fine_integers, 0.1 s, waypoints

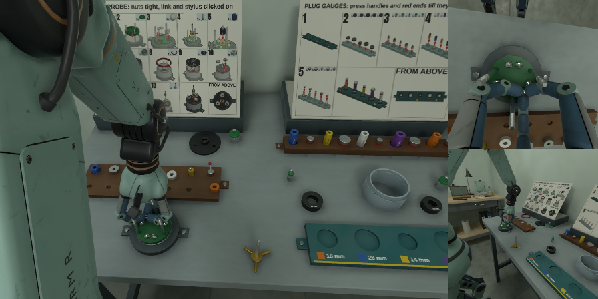R 348 74 908, -19 12 -97, 42 90 2, 6, tips 0 -10 132, 10 6 132, -10 5 132. Base. Camera 27 -127 1467, 69 6 -72, 6 -100 -2
34775,7422,90848,-6328,-28538,-1042,620,0,-1049,13163,1031,576,13152,-962,535,13186,0,0,0

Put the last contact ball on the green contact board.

34747,7440,90884,-6211,-28674,-1022,0,0,-998,13113,930,478,13056,-863,485,13086,-13,33,-1
